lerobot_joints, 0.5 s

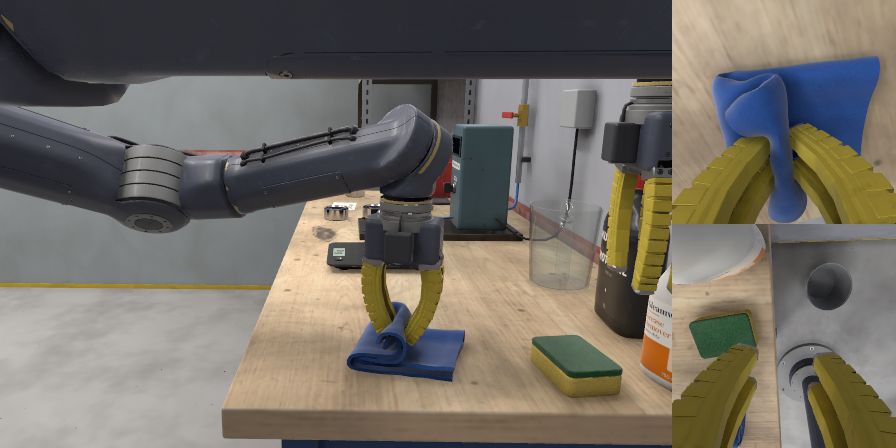R joints 89 66 -85 97 -128 115 -124, 561 -480 1058, 0 0 -100, -89 -46 0, 45. L joints 64 -15 -67 65 102 -131 -42, 557 -218 928, -1 1 -100, 34 -94 -1, 6. Camera -9 -529 1217, 79 58 -22, 59 -81 0
{"right_j1.pos": 89.0, "right_j2.pos": 66.1, "right_j3.pos": -85.2, "right_j4.pos": 97.3, "right_j5.pos": -128.0, "right_j6.pos": 114.8, "right_j7.pos": -124.0, "right_grip.pos": 41, "left_j1.pos": 64.4, "left_j2.pos": -15.3, "left_j3.pos": -67.3, "left_j4.pos": 65.0, "left_j5.pos": 102.3, "left_j6.pos": -131.1, "left_j7.pos": -41.6, "left_grip.pos": 6}

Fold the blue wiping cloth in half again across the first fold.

{"right_j1.pos": 89.0, "right_j2.pos": 66.1, "right_j3.pos": -85.2, "right_j4.pos": 97.4, "right_j5.pos": -128.0, "right_j6.pos": 114.8, "right_j7.pos": -124.0, "right_grip.pos": 40, "left_j1.pos": 64.3, "left_j2.pos": -15.1, "left_j3.pos": -67.3, "left_j4.pos": 65.6, "left_j5.pos": 102.0, "left_j6.pos": -130.9, "left_j7.pos": -41.5, "left_grip.pos": 26}
